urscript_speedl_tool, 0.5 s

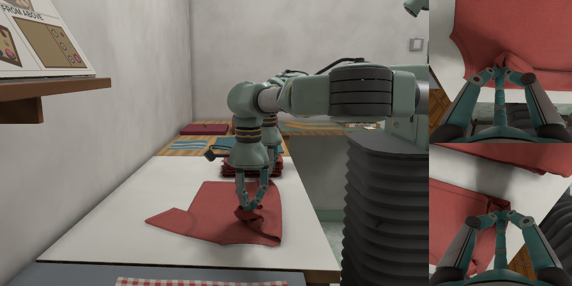R 160 322 1130, 0 100 0, 94 0 -34, 0, tips 0 -7 147, 6 4 148, -6 5 148. L 74 308 820, 0 100 0, -44 0 90, 0, tips 0 9 148, 5 -5 149, -5 -5 148. Base. Camera 368, 0 20 98, 100 2 0

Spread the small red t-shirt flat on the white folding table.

speedl(in_tool([-0.013, 0.000, -0.003, 0.00, 0.00, 0.00]), a=5) # right
rq_move(198) # right
set_thumb([0.000, -0.044, 0.004]) # right
set_index([0.040, 0.024, 0.005]) # right
set_middle([-0.040, 0.024, 0.005]) # right
speedl(in_tool([0.000, 0.000, 0.000, 0.00, 0.00, 0.00]), a=5) # left
rq_move(191) # left
set_thumb([0.000, 0.000, 0.000]) # left
set_index([0.000, 0.000, 0.000]) # left
set_middle([0.000, 0.000, 0.000]) # left
set_base([0.000, 0.000, 0.000])
